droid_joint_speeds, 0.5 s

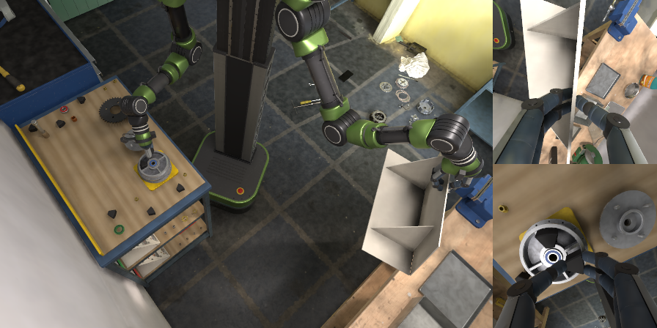R joints 9 -17 116 28 -72 132, 400 -221 973, -2 -2 -100, -80 -60 3, 21, tips 0 -20 145, 12 18 147, -12 19 146. L joints 60 41 103 -20 -93 -165, 341 781 1344, 2 23 -97, 7 97 23, 0, tips 0 6 145, 12 -8 146, -12 -8 146. Torso joints 810. Base. Camera 904 297 2176, -44 -9 -89, -33 94 7

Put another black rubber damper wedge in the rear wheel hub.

[0.02, 0.00, -0.11, 0.05, 0.09, -0.09, 0.95, 0.000, 0.000, 0.000, 0.000, 0.000, 0.000, 0.000, 0.000, 0.000, 0.00, 0.00, 0.00, 0.00, 0.00, 0.00, 1.00, 0.000, 0.000, 0.000, 0.000, 0.000, 0.000, 0.000, 0.000, 0.000, 0.000, 0.000, 0.000, 0.000]
